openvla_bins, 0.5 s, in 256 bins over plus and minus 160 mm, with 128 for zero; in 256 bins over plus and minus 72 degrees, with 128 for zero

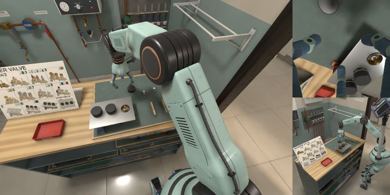R -136 -88 715, 0 62 79, 23 76 -60, 78, tips 0 -47 146, 41 23 146, -40 24 147. Base. Head -17 52. Camera 669, 0 -62 -78

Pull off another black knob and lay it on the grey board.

90 205 67 128 122 120 141 128 128 128 128 128 128 128 128 128 128 128 128 128 128
